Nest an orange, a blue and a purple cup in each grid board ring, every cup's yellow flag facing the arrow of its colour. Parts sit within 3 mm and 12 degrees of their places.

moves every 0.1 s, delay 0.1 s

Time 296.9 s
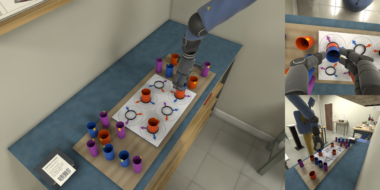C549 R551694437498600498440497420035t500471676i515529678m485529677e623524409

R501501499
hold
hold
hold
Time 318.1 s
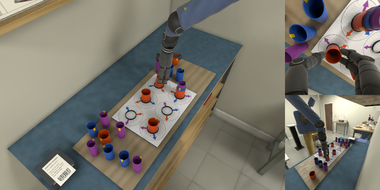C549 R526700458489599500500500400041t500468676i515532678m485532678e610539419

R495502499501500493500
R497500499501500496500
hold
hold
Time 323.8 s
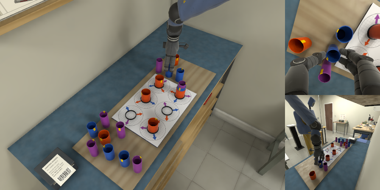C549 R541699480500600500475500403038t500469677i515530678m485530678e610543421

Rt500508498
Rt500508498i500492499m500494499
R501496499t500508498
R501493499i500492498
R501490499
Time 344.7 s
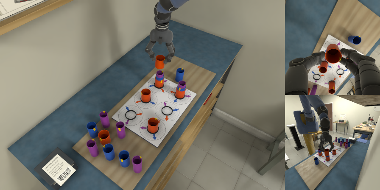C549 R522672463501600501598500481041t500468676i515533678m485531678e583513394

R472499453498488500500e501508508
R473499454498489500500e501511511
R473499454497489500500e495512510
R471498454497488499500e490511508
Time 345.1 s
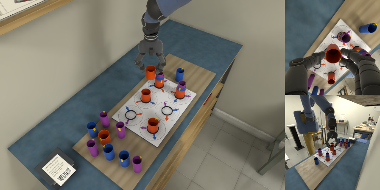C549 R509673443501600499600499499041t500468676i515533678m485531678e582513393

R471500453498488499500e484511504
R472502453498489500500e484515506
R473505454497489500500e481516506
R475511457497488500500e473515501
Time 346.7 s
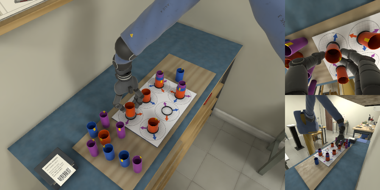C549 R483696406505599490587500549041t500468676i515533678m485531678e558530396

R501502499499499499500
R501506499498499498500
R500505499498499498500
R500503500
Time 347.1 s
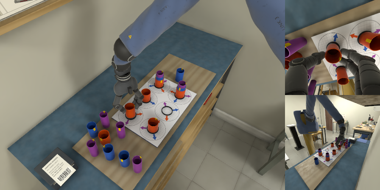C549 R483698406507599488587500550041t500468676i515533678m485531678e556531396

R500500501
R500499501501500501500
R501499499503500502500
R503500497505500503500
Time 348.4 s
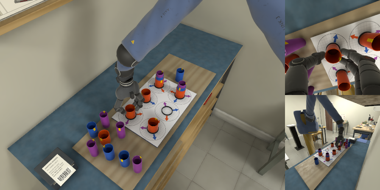C549 R483700405502600498586499550041t500468676i515533678m485531678e556530395

hold
R502498499
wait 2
Rt500506499i500495499m500495499
Rt500502500i500498500m500498500
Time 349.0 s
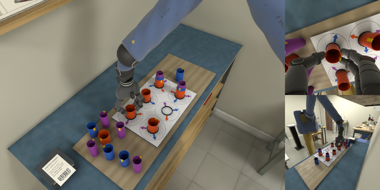C549 R483701405502600498586499550041t500468676i515533678m485531678e556530395

Rt500499500i500501500m500501500
Rt500498500i500502500m500502500
Rt500497500i500503500m500504500
Rt500496500i500504500m500505500
Rt500492500i500507500m500508500
hold
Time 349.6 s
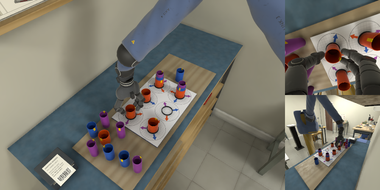C549 R483701405503600498586499550048t500464677i515536678m485535678e556530395

Rm500505500
hold
Rt500499500
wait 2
R501491499
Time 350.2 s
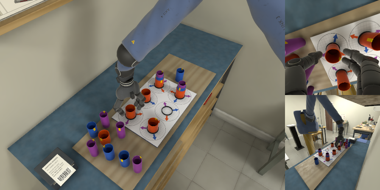C549 R483701405503600498586499550061t500457676i515541678m485541678e556530395

R501481499
R501470498e512489499
R501463495e520492506
R500459485e520491504
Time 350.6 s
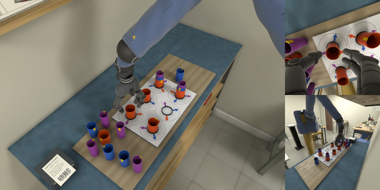C549 R484694405502600498586499550061t500457676i515541678m485541678e560526394

R499461473500499500500e517494504
R498472460500498500500e506496500
R497485452500498499500e493497494
R497496448500498499500e487507499
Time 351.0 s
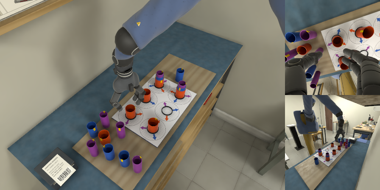C549 R483679394501600498586500551061t500457676i515542678m485541678e569521395

R498503447500498500500e487516506
R498507449500498500500e482513501
R499508449500498500500e477507492
R499509448500498501500e475507490
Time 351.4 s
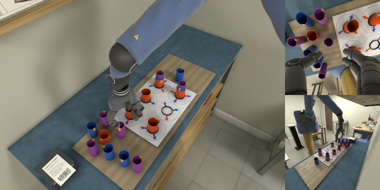C549 R480680371502600499584499554061t500457676i515542678m485541678e563524394

R498509449500498501500e478518501
R499508457500498501500e480519502
R499509466499498502500
R500508476499498502500
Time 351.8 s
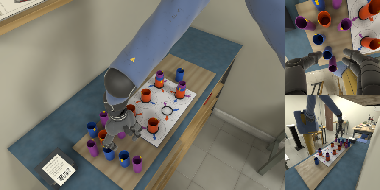C549 R478684351501600500583499556061t500457676i515542678m485541678e553528391

R501507485500498501500
R501504493
hold
hold
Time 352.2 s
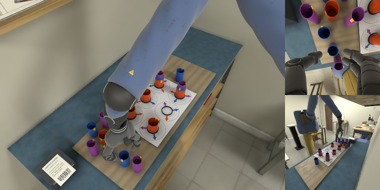C549 R477688344500600500581500559061t500457676i515542678m485541678e548529388

R501498499
R501499498
R501505498
R501512499
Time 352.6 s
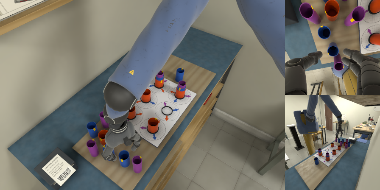C549 R477688343500600500581500559061t500457676i515542678m485541678e548529388

R501518500
R501520500
R502516499
R502509499
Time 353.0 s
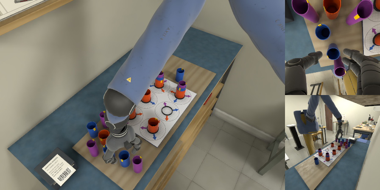C549 R477696343500600500581500559061t500457676i515542678m485541678e543534388

R501503499
hold
hold
Rt500504500i500496500m500496500
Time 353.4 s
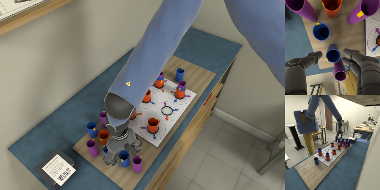C549 R478699343500600500581500559061t500457676i515542678m485541678e542535388

Rt500512500i500488500m500488500
Rt500512500
Rt500512500i500488500m500488500
Rt500502500i500499500m500499500
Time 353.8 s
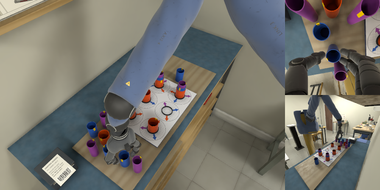C549 R477699343500600500581500559040t500468677i515531678m485531678e542535388

Rt500504498i500497499m500497499
Rt500507497i500495498m500495498
Rt500508498i500493499
R501497499m500494499
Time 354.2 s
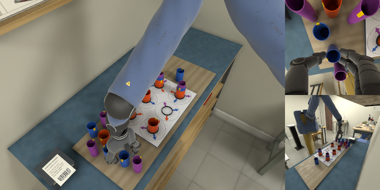C549 R477699343500600500581500559036t500471676i515530678m485529677e542535388

R501490499i500494499
R501482499t500508498i500493498
R502472500m500494499
R504465503
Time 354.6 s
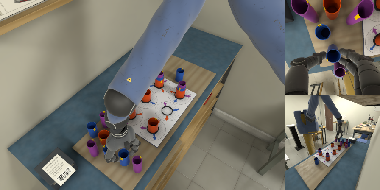C549 R477694344500600500581500559035t500471676i515529678m485529678e544533389

R511463513500497500500
R519466524500493499500
R525476533501490499500
R529486538501488499500
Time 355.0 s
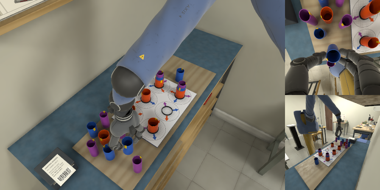C549 R483679351499600499577501564035t500471676i515529678m485528678e558526392

R530493540501488499500
R530496541500488499500
R530497541499488498500e534499515
R530497539499488496500e527497509
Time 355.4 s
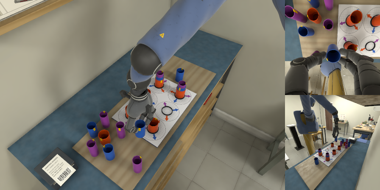C549 R497677368500600498564501577035t500471676i515529678m485528678e577525401

R526498534499487494500
R521501527499488494500
R514503519498490495500
R509505512498492497500
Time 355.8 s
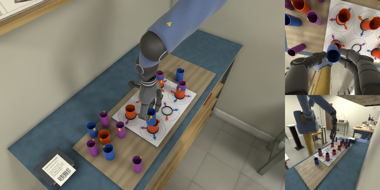C549 R508677382507600496549500587035t500471676i515529678m485528678e587523404

R505503506500495498500
hold
hold
hold
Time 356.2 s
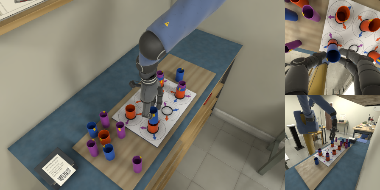C549 R509679384510599495543500590035t500471676i515529678m485528678e586523404

R501503499500500499500
R501507499500501498500
R500507499
R500503499501500500500
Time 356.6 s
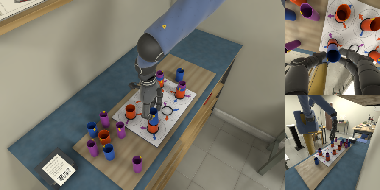C549 R509681384512599495544499590035t500471676i515529678m485528678e584524404

R500501499
R500500500500500501500
R502502499501500503500
R505504498502500506500
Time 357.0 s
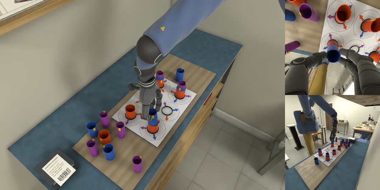C549 R508682385511599496544499590035t500471676i515529678m485528678e583525404

R507508497503500507500
R507513496503500506500
R504520497502500504500
R502524498
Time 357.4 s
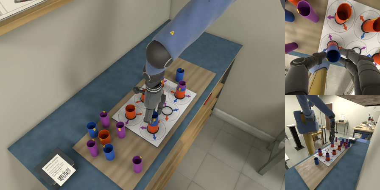C549 R510688383502600500544499590035t500471676i515529678m485528678e587527407

R501520499
R501512499
R502504499
hold
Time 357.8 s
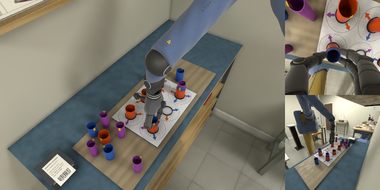C549 R510696383502600500544499590035t500471676i515529678m485528678e584534410

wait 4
Rt500504499i500497499m500497499
Rt500501500i500499500m500499500
Rt500498500i500501500m500502500
Rt500497500i500503500m500503500
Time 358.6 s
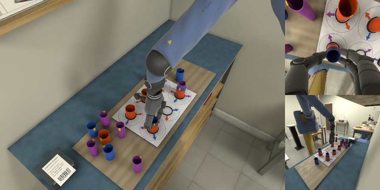C549 R511696383502600500544499590036t500470676i515530678m485529678e584534410

Rt500496500i500504500m500504500
Rt500492500i500508500m500508500
hold
Rt500495500
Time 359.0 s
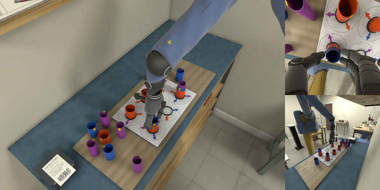C549 R510696383502600500544499590049t500464676i515535678m485535678e584534410

hold
Rt500499500m500501500
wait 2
R501490499
R500480499
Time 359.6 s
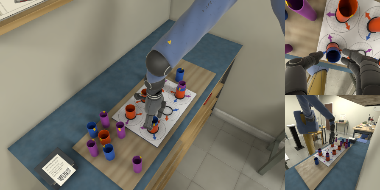C549 R511696383502600500544499590055t500460676i515538678m485538678e584534410

R498471497e507483490
R493467492500501500500
R478475482500504500500
R464487474500509500500
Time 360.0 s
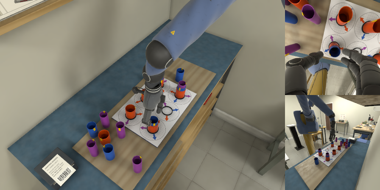C549 R507684381501600501545499589055t500460676i515539678m485538678e587526406

R457497470500513499500
R456501469500515500500
R457503468500516501500
R459502468500517501500
